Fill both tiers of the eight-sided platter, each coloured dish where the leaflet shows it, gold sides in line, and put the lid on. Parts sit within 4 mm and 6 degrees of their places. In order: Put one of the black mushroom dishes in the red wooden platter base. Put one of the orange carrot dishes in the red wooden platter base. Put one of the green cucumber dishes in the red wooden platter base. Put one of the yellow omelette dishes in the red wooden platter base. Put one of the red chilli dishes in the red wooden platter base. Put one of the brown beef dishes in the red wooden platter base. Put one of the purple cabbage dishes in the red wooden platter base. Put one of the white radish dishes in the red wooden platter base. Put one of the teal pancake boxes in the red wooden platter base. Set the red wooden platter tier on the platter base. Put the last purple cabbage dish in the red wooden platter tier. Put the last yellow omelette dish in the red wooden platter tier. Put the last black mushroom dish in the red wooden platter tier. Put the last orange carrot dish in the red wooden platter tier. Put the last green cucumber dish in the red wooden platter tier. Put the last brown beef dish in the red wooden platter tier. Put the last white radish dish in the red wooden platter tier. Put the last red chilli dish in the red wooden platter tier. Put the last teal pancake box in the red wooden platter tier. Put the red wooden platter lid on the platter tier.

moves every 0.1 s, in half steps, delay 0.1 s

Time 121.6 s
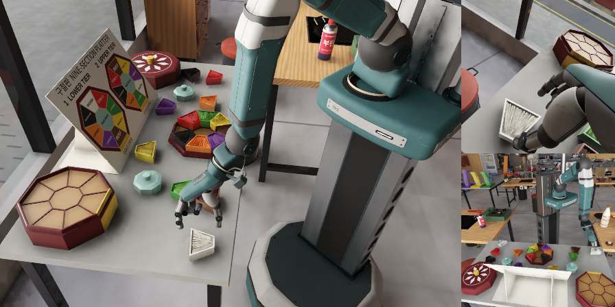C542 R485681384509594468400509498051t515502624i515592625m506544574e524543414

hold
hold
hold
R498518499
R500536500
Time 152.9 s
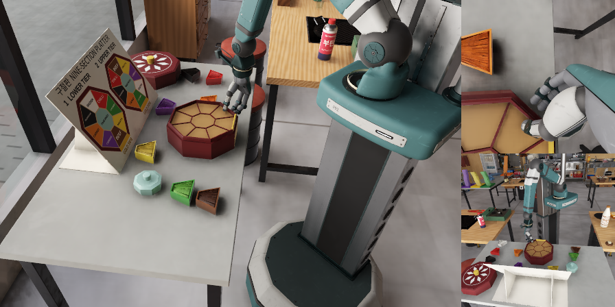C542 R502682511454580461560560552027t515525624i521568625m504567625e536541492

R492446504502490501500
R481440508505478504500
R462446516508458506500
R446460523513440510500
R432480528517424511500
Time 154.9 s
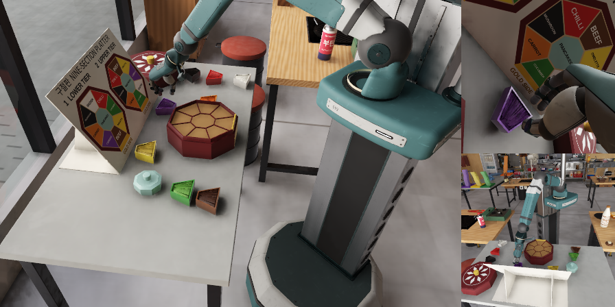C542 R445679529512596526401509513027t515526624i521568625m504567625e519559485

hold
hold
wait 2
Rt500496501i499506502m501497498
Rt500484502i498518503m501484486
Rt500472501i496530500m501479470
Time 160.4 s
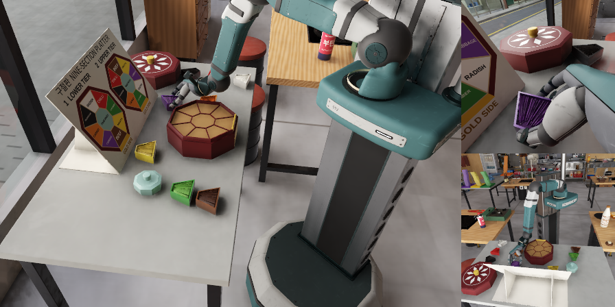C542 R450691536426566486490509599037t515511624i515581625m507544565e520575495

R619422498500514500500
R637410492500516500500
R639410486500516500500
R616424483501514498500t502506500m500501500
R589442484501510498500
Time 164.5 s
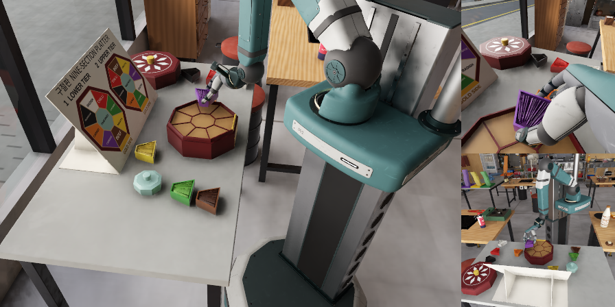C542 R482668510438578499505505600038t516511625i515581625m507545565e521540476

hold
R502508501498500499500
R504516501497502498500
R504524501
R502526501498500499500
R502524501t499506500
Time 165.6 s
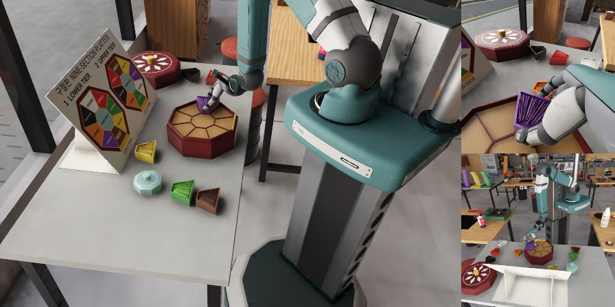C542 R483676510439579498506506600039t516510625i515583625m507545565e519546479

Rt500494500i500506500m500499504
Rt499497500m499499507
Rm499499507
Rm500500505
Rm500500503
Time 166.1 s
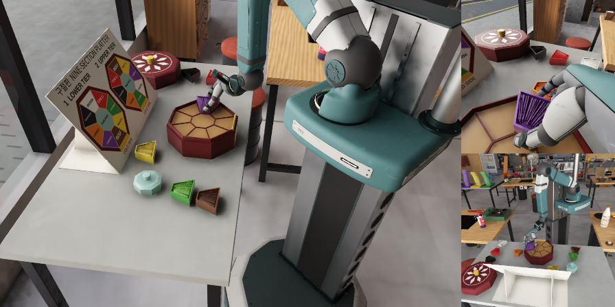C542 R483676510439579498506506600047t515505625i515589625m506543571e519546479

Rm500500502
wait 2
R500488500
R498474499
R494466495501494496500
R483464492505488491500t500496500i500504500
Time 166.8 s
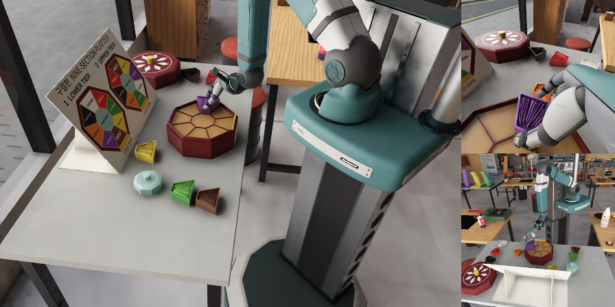C542 R483673510439579498506507600047t515505625i515589625m506543574e520544478

R462474483508472481500
R440488470512456472500
R424494455516442464500
R414496444520432459500
R410496436522424459500
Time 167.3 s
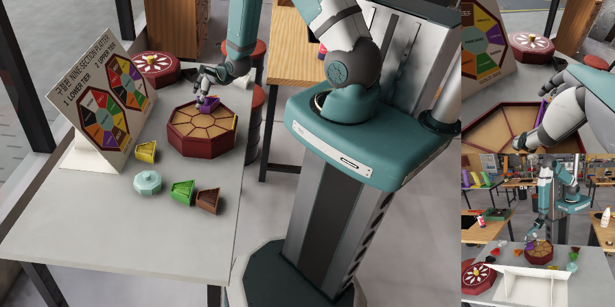C542 R473668504458590490476500597052t515501625i515593625m506543574e518537469

R410498431524422460500
R412498425524422463500
R415502417525420466500
R417514411525418469500
R423530411524420470500
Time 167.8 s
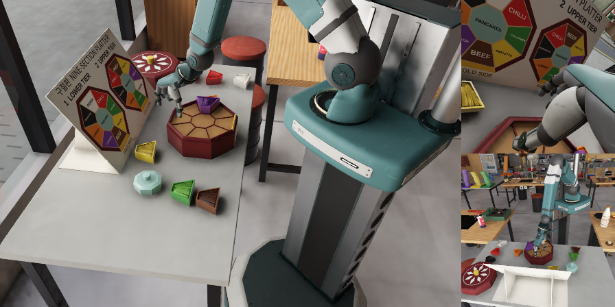C542 R452669487499600496418501558052t515501625i515593625m506543574e508535456

R432546412522426472500
R442552418520434478500
R460548438514452486500
R477538459509470492500
R489522478
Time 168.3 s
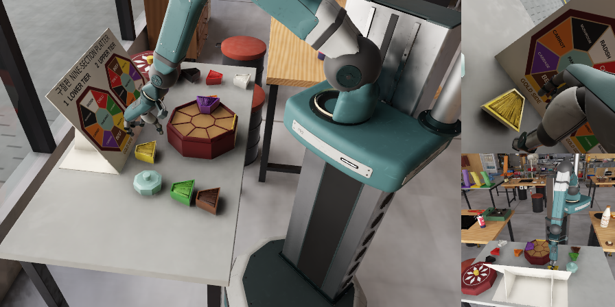C542 R437679468516596521401516501052t515501625i515593625m506543574e496545446

R496508492500496500500
hold
hold
R500518497
R500536497
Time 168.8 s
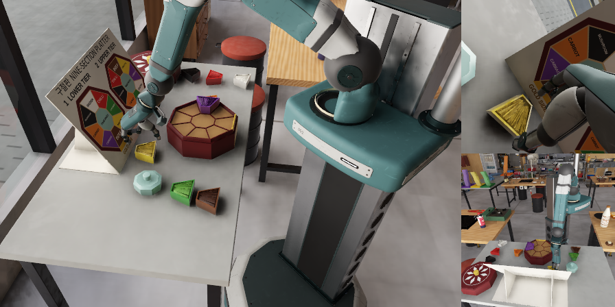C542 R436682466516596523402518495052t515501625i515593625m506543574e494547445

R500546500
R500544500
R500532500
R500522500
R500512500
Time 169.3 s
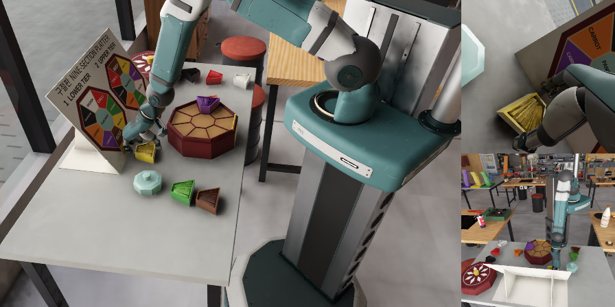C542 R436692466516596523402518495052t515501625i515593625m506543574e490556447

hold
hold
Rt500504500i500494500
Rt500510500i500488500
Rt500510500i500488500
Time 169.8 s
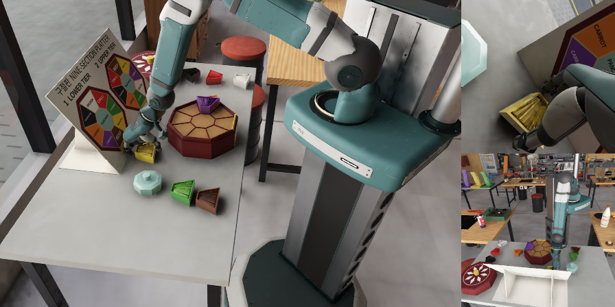C542 R436693466516596523402518495049t515503625i515590625m506543574e489557447

Rt500510500i500490500
Rt500499500i501500500
Rt500501500i500496500m500500499
Rt501504500i501494500m500500497
hold
Rt500506500i500494500m500500497
Rt500507499m500500497
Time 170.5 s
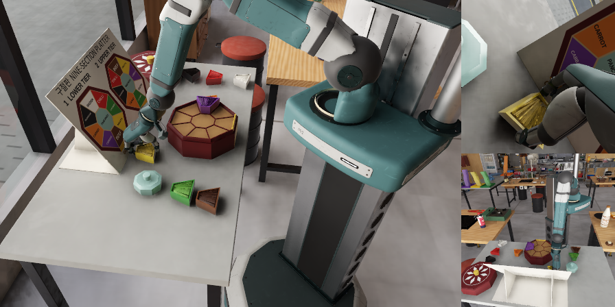C542 R436693466516596523402518495039t516509625i515581626m506543572e489557447

Ri500494499m500500497
R502500501499504502500m500500497
R499500504492518501500i501493499m500500497
R498500506482534501500
R499498507476548501500m500501498
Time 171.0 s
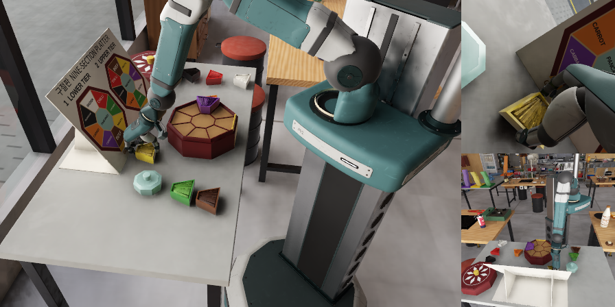C542 R436693466517597518401517503038t515509624i515581625m506544567e489557448

R501500508473556504500
R501500508473560509500
R502500507473560512500
R505502507474560513500
R508502506475558516500
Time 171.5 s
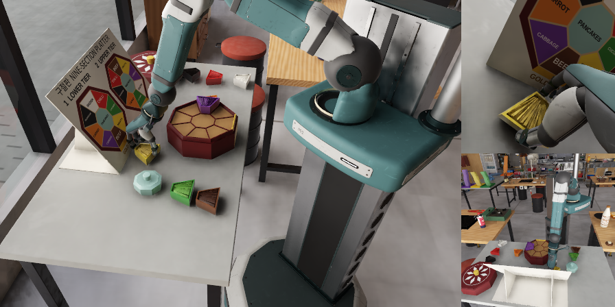C542 R435693466511598485414517548039t515509624i515581625m506544565e490557450

R508502503479552517500
R505498504483540515500
R505484504
R504462508501498496500
R506436515508476486500
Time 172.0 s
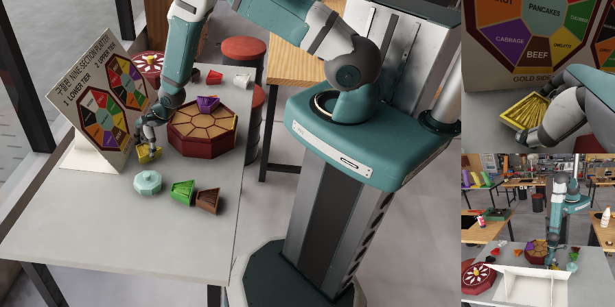C542 R436692467493595470432517572039t515509624i515581625m506544565e491556452

R508418522515460478500
R510412529519444469500
R514412534519430464500
R519428538520416459500
R523450539515408458500
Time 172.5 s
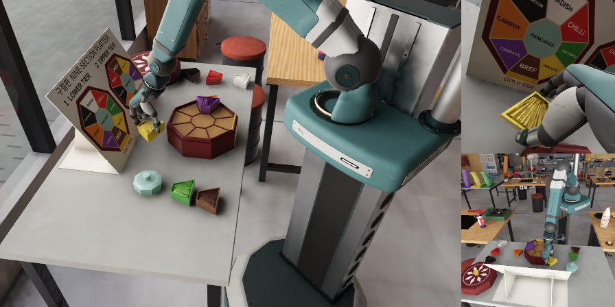C542 R440673473522597486414526544039t515509624i515581625m506544565e500542451

R527474540511404460500
R528492538506402461500
R533502536500400464500
R535502536495400468500
R538500538490402471500
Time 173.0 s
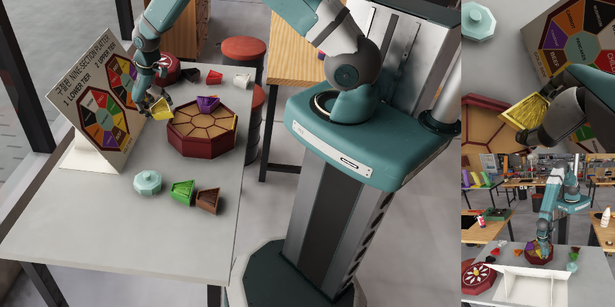C542 R448666485547584528421554471039t515509624i515581625m506544565e500543454

R538498538483402473500
R541500538477404477500
R543498536472408480500
R544498538467410484500
R543496536463412489500
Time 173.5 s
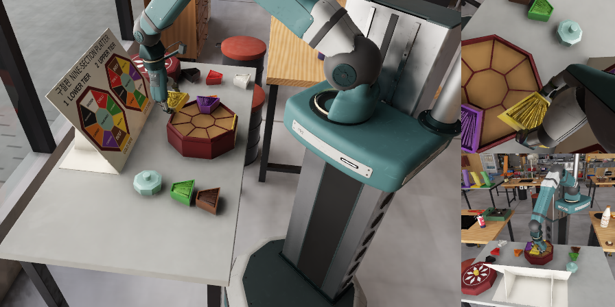C542 R458666496528581551487556418038t515509624i515581625m506544565e500548460

R539498534461420492500
R535498530460430496500
R530498524464442500500
R523498519470456502500
R514498511479472501500
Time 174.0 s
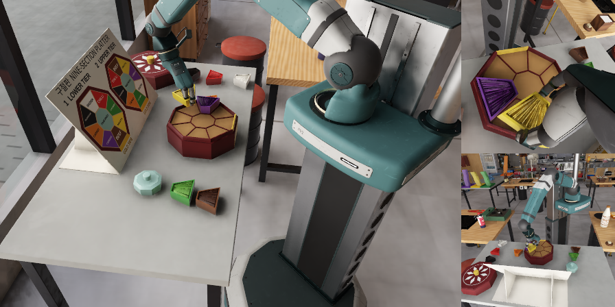C542 R468666505503595531549525417038t515509624i515581625m506544565e503553468

R506500505487484500500
hold
hold
hold
R500500500500500500500
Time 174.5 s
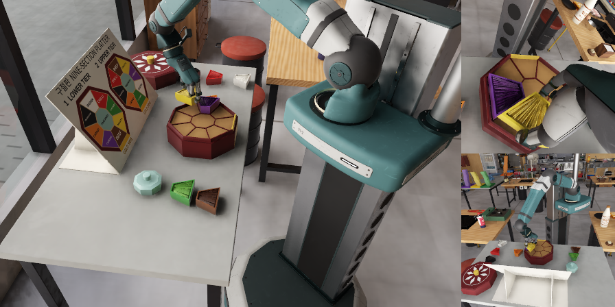C542 R470666506499598521561517423038t515509624i515581625m506544565e503555471

hold
R500508500498500499500
R500516500498498499500
R500524500498498499500
R500528500
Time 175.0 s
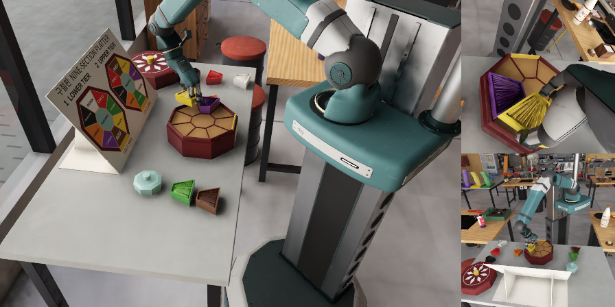C542 R470667506500598520562516423038t515509624i515581625m506544565e503557471

R500530500
R500530500
R500526500
R500520500500500500500t500505500i500495500m500500499
R501512498t500502500i500498500m500500499
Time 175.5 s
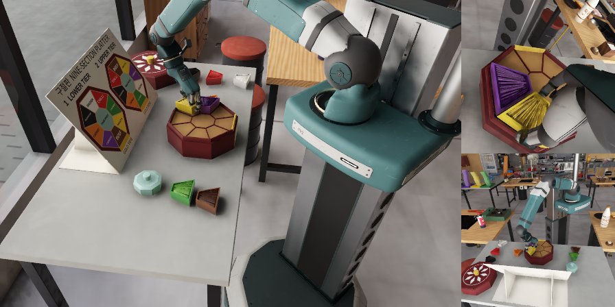C542 R470675506500598520562516423038t515509624i515581625m506544565e501562473

Rt500499500i500501500m500500501
Rt500497500i500503500m500500501
R500500500t500495500i500505500
Rt500494500i500508500m500499504
Rt500497500i500506500m500500506
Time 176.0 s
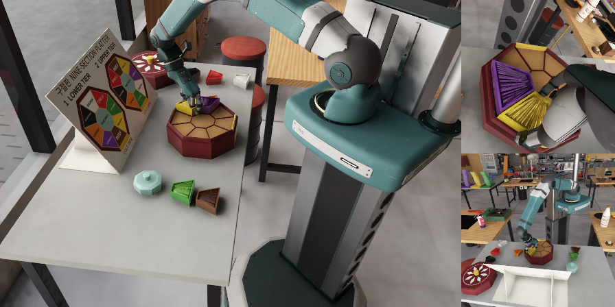C542 R470677506500598520562515423045t515505624i515585625m506544566e501563473

Rm500500506
Rt500501500m500500505
hold
hold
R500482500m500500501
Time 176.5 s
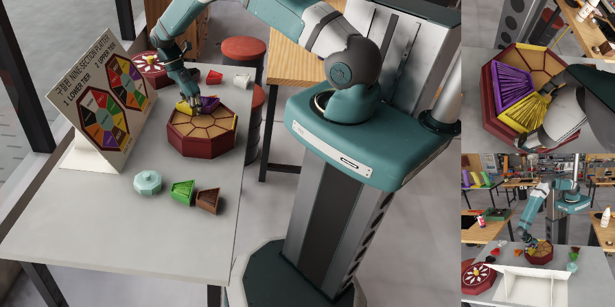C542 R470677506500598520562515423048t515503624i515589625m506544573e501563473

R495460496503502500500
R481440479511510499500
R461432456521520499500t500496500i500505500
R434432419537538501500
R412440386546554506500
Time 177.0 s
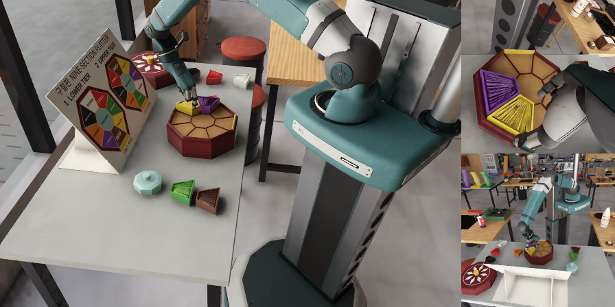C542 R464664500503595531553524419051t515502624i515592625m506544574e500550463

R407462367547564515500i500501500
R412484363541570520500
R423498362533574526500
R435502366523572529500
R455502393513558526500
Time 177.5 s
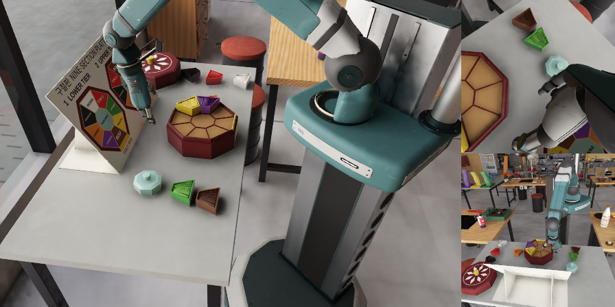C542 R443656469516581556502557418054t515500624i515594625m506544574e496542443

R470502428508540519500
R486502466503520510500
hold
hold
R500500500500500500500
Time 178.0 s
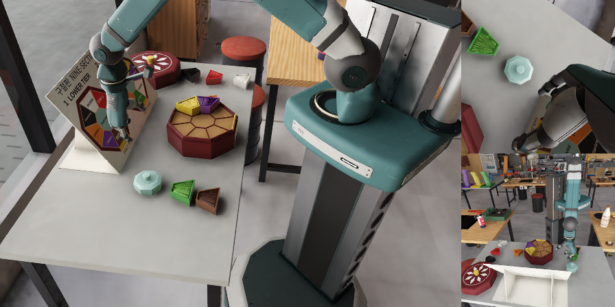C542 R437657452523580555469560426054t515500624i515594625m506544574e496540433

R500500500
hold
B493500501
B481500502
B466500504
B454500506
B446500508
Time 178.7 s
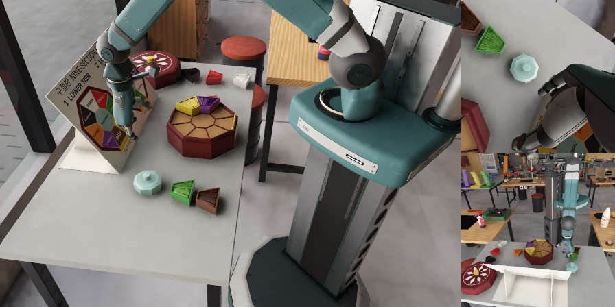C542 R442657455523580556469560426054t515500624i515594625m506544574e501540438

B440499509
B436499510
B436499508
B440500507
B447500506
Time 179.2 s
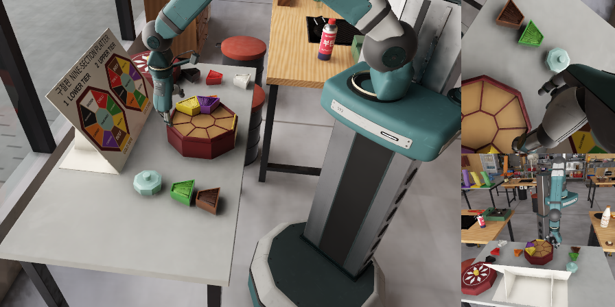C542 R465656473521580556471560425054t515500624i515594625m506544574e525540456

B457500506
B469500505
B483500503
B495500499
B500500491
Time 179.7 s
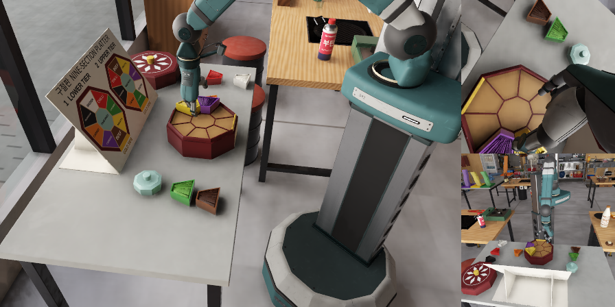C542 R479656484520580556473560425054t515500624i515594625m506544574e539540469

B501500480
B500500470
R502500504 B500500461
B500500452
B501500443
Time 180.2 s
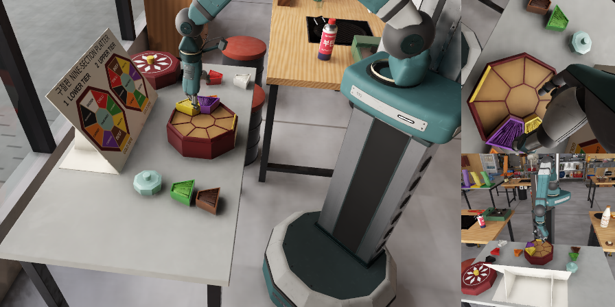C542 R481657495525580555467560427054t515500624i515594625m506544574e539540475

B500500436
R500500503500502500500 B500500430
B500500426
B500500421
B500500418
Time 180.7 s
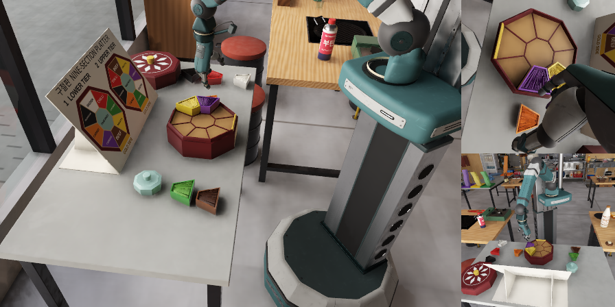C542 R492657530539580546448560439054t515500624i515594625m506544574e544540498

B500500417
B500500416
B500500417
B500500419
B500500424
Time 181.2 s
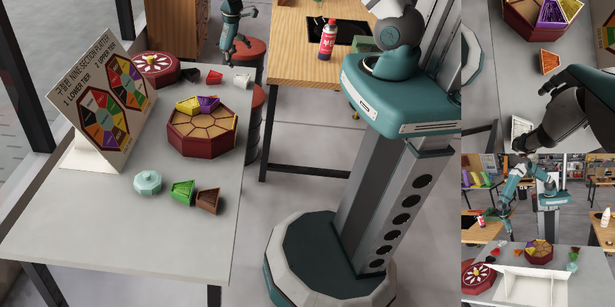C542 R516657566551580532432560457054t515500624i515594625m506544574e556540519

B500500428
B500500433
B500500440
B500500448
B500500457
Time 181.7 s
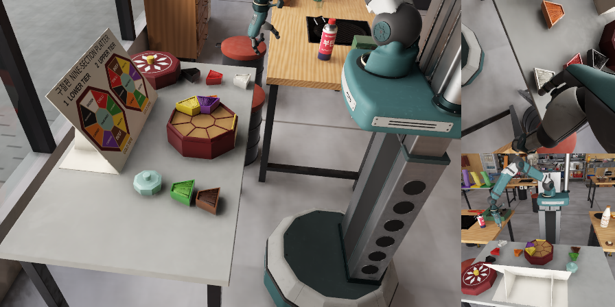C542 R542657588557580519424560475054t515500624i515594625m506544574e569540532

R498500499 B500500466
B500500476
R498500499 B500500486
R497498498500498500500
hold
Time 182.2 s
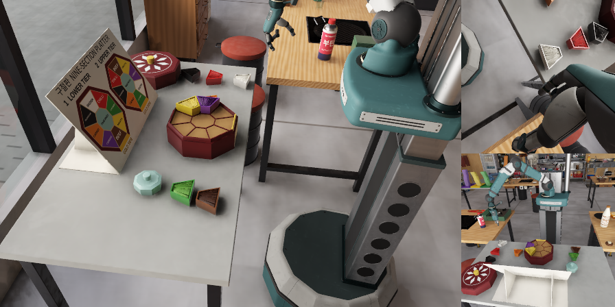C542 R553657594559580513422560482054t515500624i515594625m506544574e573540536

hold
hold
R483500505502506501500
R461500510506516502500
R421500519512530507500
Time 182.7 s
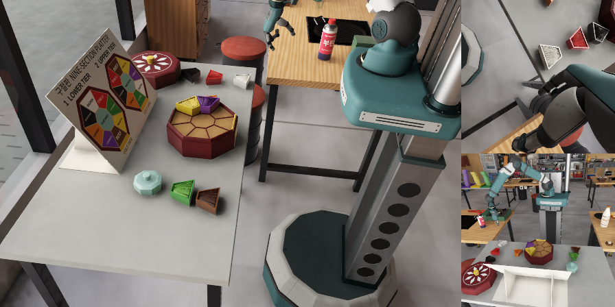C542 R551656595558580513421560485054t515500624i515594625m506544574e572541536

R388500526516544512500
R360498524518552519500
R347502519517556524500
R340516508513558528500
R338536498511558532500
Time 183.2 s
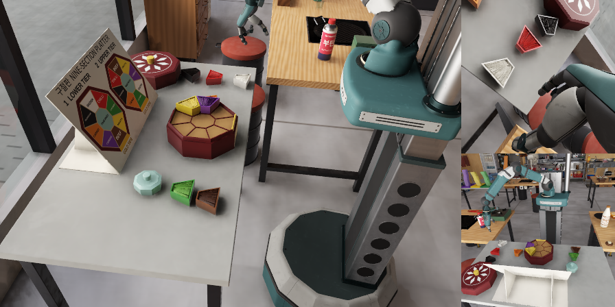C542 R522657600551586502416549522054t515500624i515594625m506544574e562548535

R333558488508556535500
R332572476504554539500
R338578466502550540500
R353578462499544537500
R391566467496532530500
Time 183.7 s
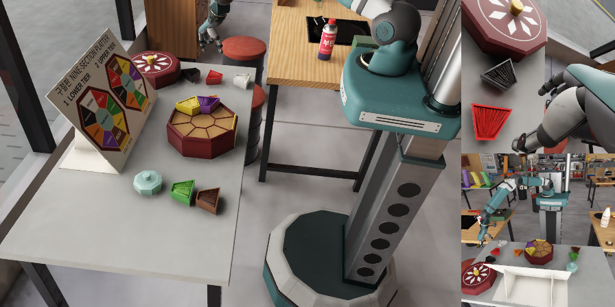C542 R479672595520597487427524564054t515500624i515594625m506544574e545568533

R430548475498520522500
R467524487500510513500
R488508493
hold
hold
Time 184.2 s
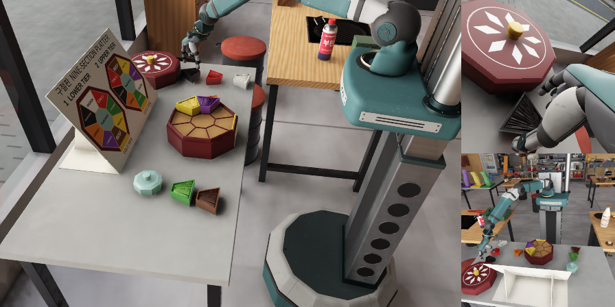C542 R462682590502599483436514576054t515500624i515594625m506544574e539581530

R499518502
R498536503
R499546504
R499542504
R499532502
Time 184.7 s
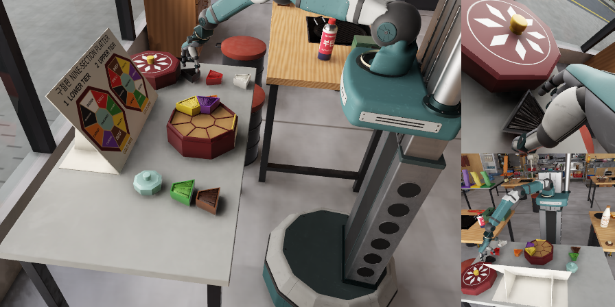C542 R461688590502599483436514575054t515500624i515594625m506544574e539588530

R500522500
R500512500
hold
hold
Rt500507500i500494500
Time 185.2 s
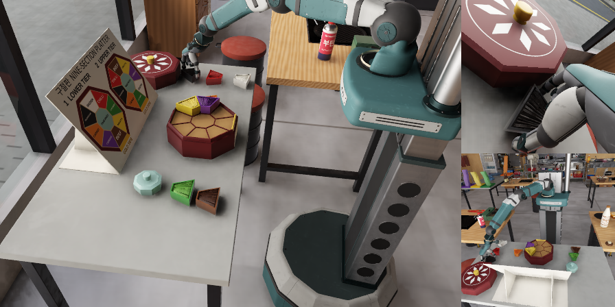C542 R461693591502599483436514576054t515500624i515594625m506544574e539593530

Rt500513500i500488500
Rt500513500i500488500
Rt500501500i500499500
Rt500503500i500498500m500500499
Rt500508500i501492500m500500497
Rt500513500i501488500
Rm500500497
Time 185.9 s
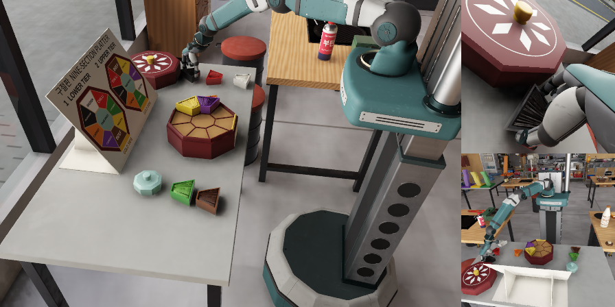C542 R461693591502599483436514576040t515509624i515585625m506544573e539593530

Rt501514499i501486499m500500497
Rm500500497
Rm500500497
R500496500m500500497
R500482500
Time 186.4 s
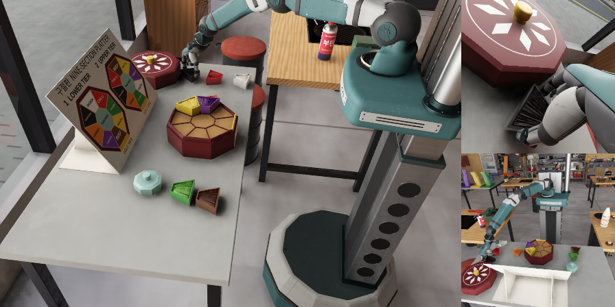C542 R461693591502599483436514576038t515511625i515584625m506544568e539593530

R500462497m500500497
R497436490
R493418474500496500500
R486408438500490500500m500501498
R478410396500484497500
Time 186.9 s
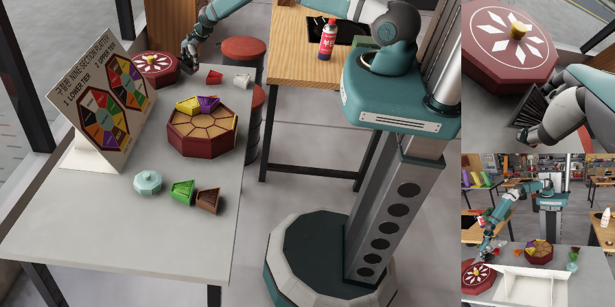C542 R460682588502599484435513575038t515511625i515584625m506544565e539580529

R477424356500476497500
R481444329501472498500
R489470315501470498500
R497490311500468497500
R507500314500468497500
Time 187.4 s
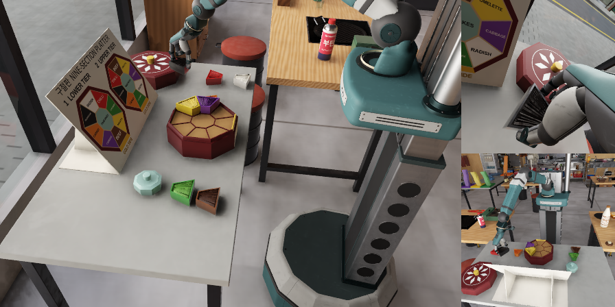C542 R456665552505599486421513560038t515511625i515584625m506545563e537552512

R518502317500468497500
R528500323500470497500
R537500328500470497500
R547500335501468498500
R555502344501468498500
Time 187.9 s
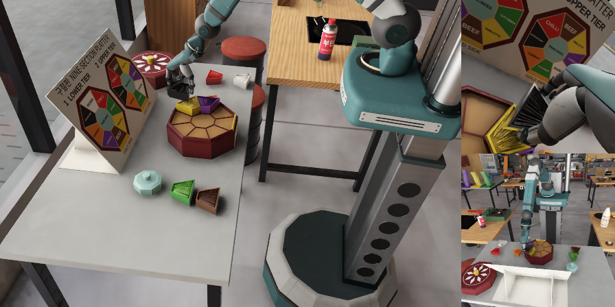C542 R464665503511599490407514533038t515512625i515583625m506545563e538537488

R556510366500474500500
R553516389498478499500
R538518423500484497500
R523518452498490499500
R510512475
